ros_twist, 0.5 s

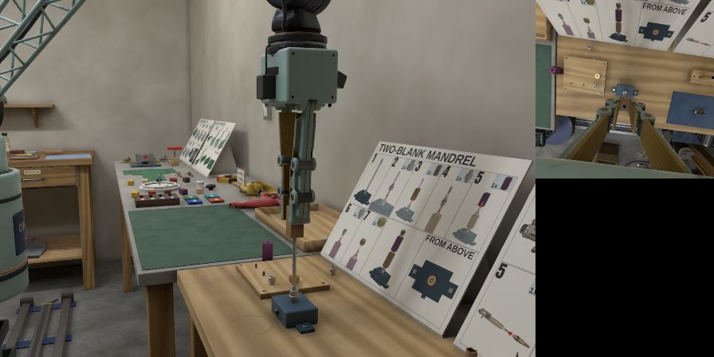R 668 -781 188, 0 0 -100, 1 -100 0, 21. Camera 394 -1458 346, 32 94 -15, 95 -32 0

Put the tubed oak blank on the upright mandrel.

twist: {linear: {x: 0.000, y: 0.000, z: -0.026}, angular: {x: 0.00, y: 0.00, z: 0.00}}
gripper: {position: 0.012}
